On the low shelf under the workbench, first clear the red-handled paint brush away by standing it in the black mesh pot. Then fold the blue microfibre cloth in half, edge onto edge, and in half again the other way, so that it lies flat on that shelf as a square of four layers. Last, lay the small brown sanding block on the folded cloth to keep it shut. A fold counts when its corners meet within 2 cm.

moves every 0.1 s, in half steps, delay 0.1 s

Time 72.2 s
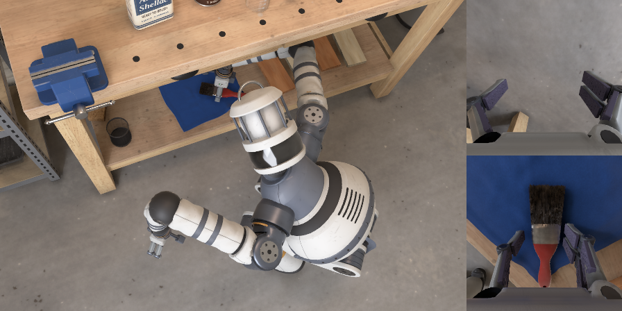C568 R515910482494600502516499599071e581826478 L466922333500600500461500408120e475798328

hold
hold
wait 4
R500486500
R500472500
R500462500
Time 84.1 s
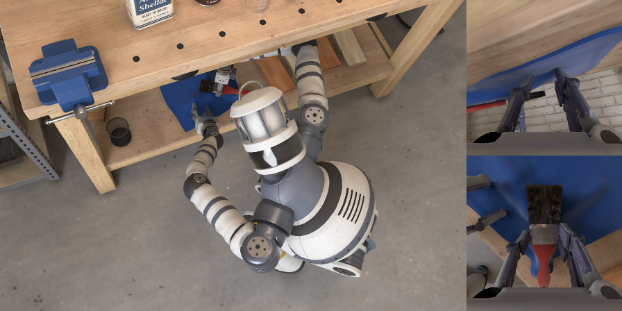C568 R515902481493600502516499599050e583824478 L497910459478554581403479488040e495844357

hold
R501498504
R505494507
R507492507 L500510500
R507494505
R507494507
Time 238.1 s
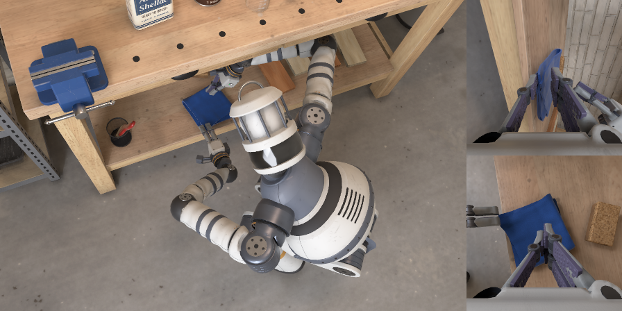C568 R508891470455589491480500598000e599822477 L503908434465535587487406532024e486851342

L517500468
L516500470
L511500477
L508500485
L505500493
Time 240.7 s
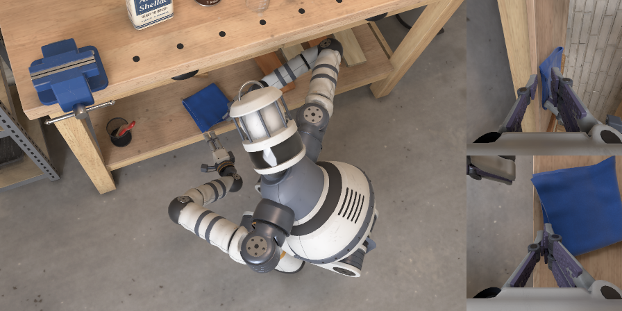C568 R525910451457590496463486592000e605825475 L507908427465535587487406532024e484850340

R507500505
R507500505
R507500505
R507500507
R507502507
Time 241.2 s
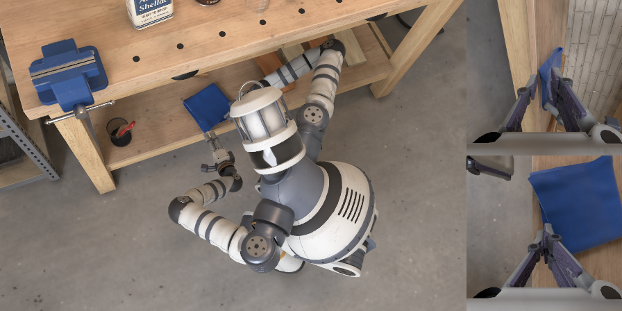C568 R527910452457590496463486592000e607825474 L507908427465534587487406532024e484850340

R507502505
hold
R502500500
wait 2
R500492500 L500504500500500500526
R498484500 L502508500
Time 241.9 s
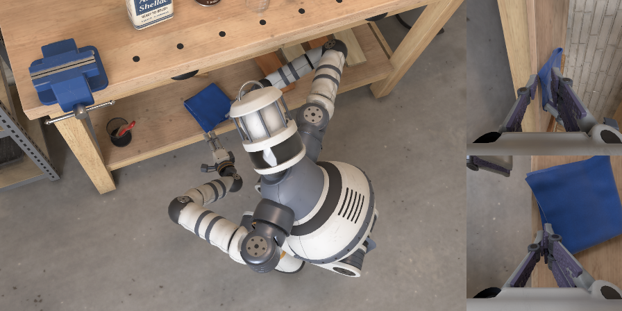C568 R528910453457590496463486592000e608824474 L507908427465535587487406532024e484850340

R492472503498502500500 L504516501
R483462506496504499500 L504522501
R466458509494508501500 L506530503
R450460511492510501500 L508536503
R433466517488514500500 L508540503e520532501
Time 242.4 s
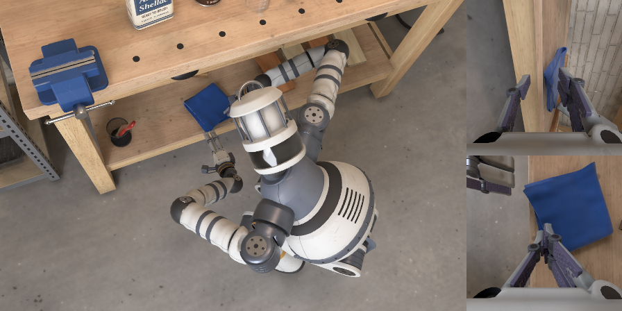C568 R525903454457590495466489593000e609824473 L508912427465534587487406532050e486853341

R425474518486516502500 L508540501
R429482518486516502500 L506534501
R439486516490514503500 L506528501
R458490510494510501500 L504518501
R473494506496506501500 L502512500
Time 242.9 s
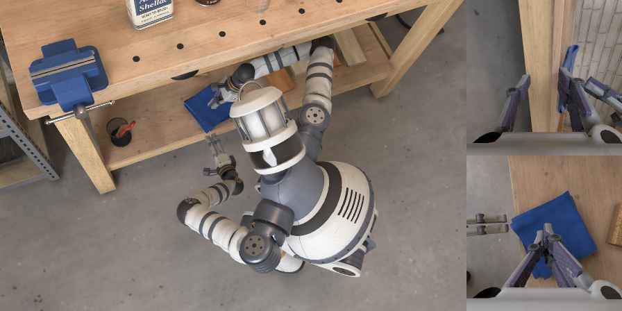C568 R509897459455589491477499597000e597823477 L509921428465534587487406532050e491859341

R487496504 L502506500
hold
hold
hold
L500504500500500500460
L500506500500500500460
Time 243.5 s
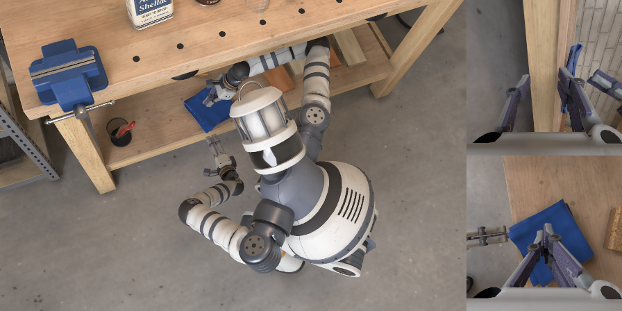C568 R505896459455589490480500598000e594823478 L510923428465534587487406532050e492860341

L500506500500500500460
hold
hold
L500500500500500500465
hold
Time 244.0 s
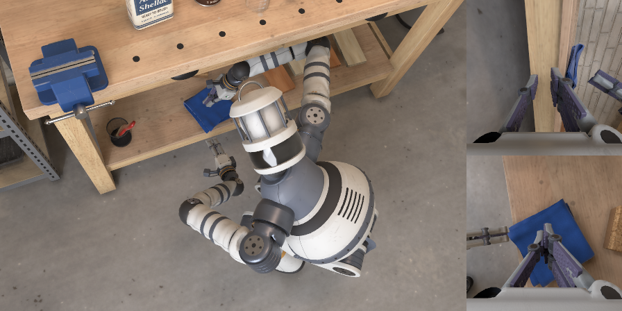C568 R505896459455589490480500598000e594823478 L510924428465534587487406532011e492861341

hold
hold
hold
hold
L498476500500500500536
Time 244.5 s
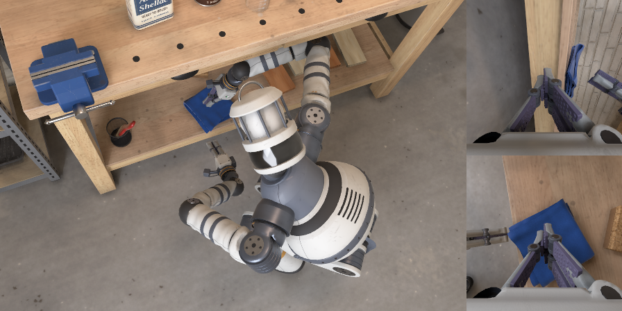C568 R505896459455589490480500598000e594823478 L510924428465534587487406532000e492861341

L496452499
L494446499
L492456501e480476495
L491468505
L491480509
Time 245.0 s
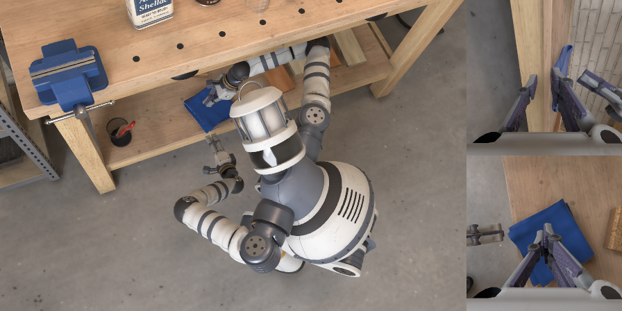C568 R505896459455589490480500598000e594823478 L509915427465535587487406532036e488855341

L492488517
L491494523
L491498525
L491500523
L492498515
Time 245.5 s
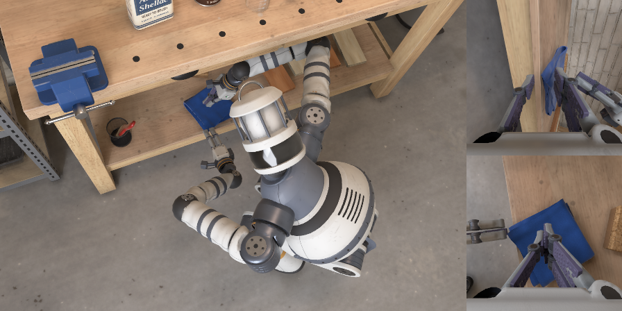C568 R505896459455589490480500598000e594823478 L507912432465534587487406532036e488853343

L497498510
L497498506
hold
hold
hold
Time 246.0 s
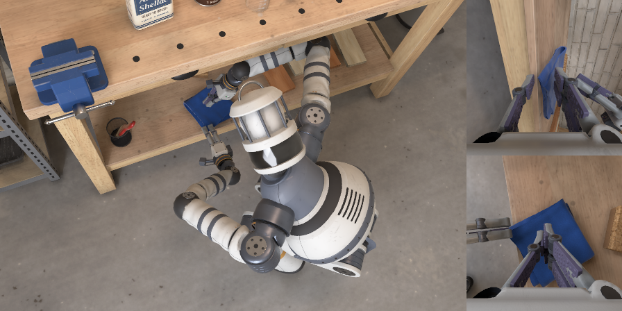C568 R505896459455589490480500598000e594823478 L505912434465534587487406532036e488852344

L500494500
L500488502
L497484506
L497484506
L499486506
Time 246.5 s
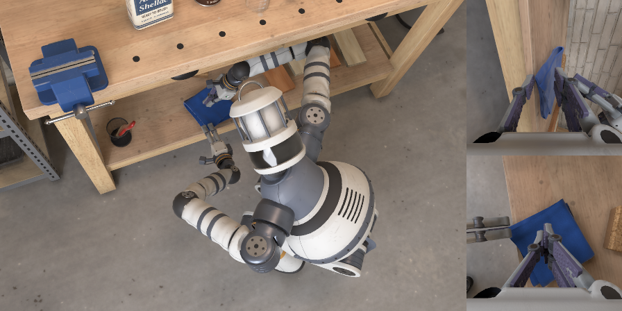C568 R505896459455589490480500598000e594823478 L505909435465534587487406532036e488851344

L499486504
L499486506
L499484506
hold
hold
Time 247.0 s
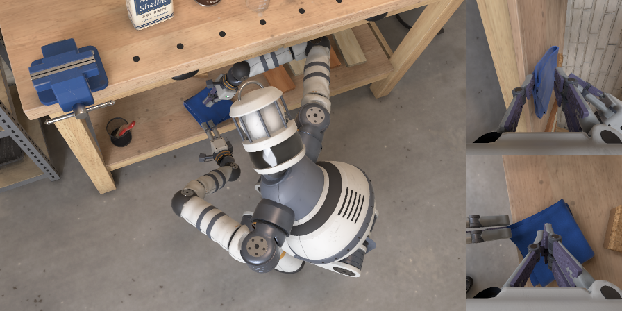C568 R505896459455589490480500598000e594823478 L505906436465534587487406532036e487848345

hold
R498500500 L499498504
R496502499 L501496508e504508501
R492502497 L502496514e506506503
R488504496500500498500 L502500516
R482504496500502498500 L504502517
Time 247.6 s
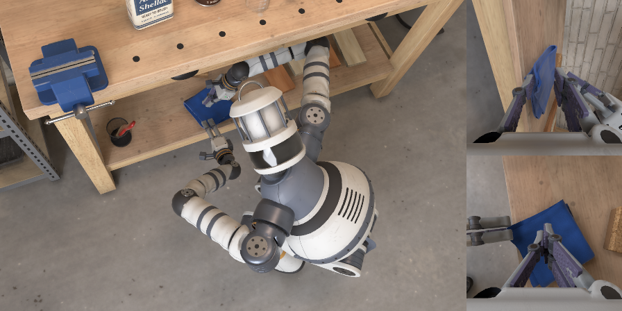C568 R504896459455589490480500598000e593823478 L505905438465534587487406532036e487848345

R476506495 L504502517
R473506494500502498500 L502502512
R471506492500502498500 L501504508
R469506494 L499506504
R469508492500502498500
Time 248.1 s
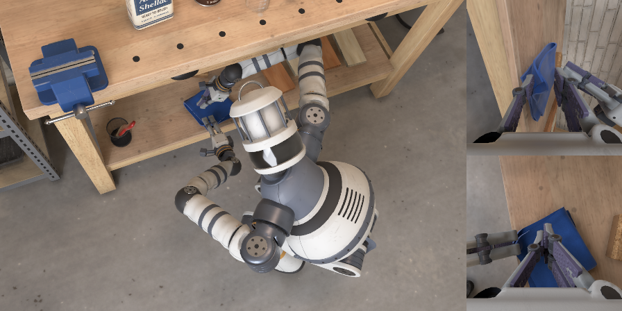C568 R499897458456590491481501598000e585823478 L506906441465534587487406532036e489849348

R471508494
R475506492502502498500
R480504495e480508499
R484504496500502500500
R488502498500502500500
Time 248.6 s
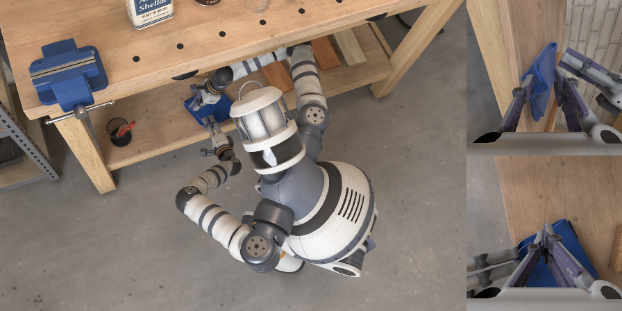C568 R492899456458590492482500598000e577824478 L506906441465534587487406532036e490849348

R492500499
hold
hold
hold
R500510500 L500504500
R500520500
